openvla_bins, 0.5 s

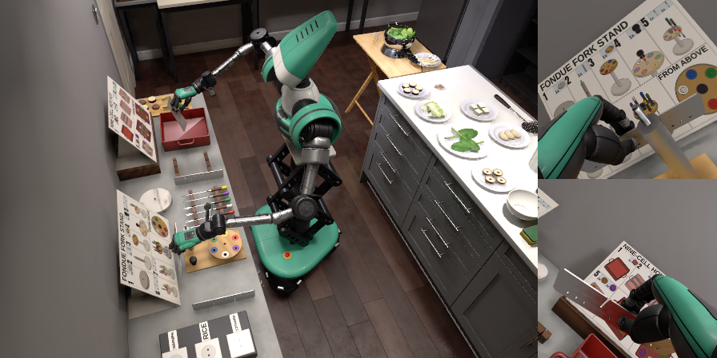R -449 -333 1924, -46 77 44, -72 -4 -69, 0, tips 15 41 124, 23 53 125, 5 53 125, -10 43 56, -22 42 51. L -360 276 1553, -40 64 66, 88 6 47, 0, tips 15 -40 124, 24 -52 125, 6 -52 125, -10 -40 61, -21 -40 55. Base. Camera 1435, 0 -67 -74

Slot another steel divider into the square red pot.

128 128 128 128 128 128 1 128 128 128 128 128 128 128 128 128 128 128 128 128 128 128 131 66 64 127 129 134 0 128 128 128 128 129 128 128 128 128 128 127 125 127 128 126 128 128 128
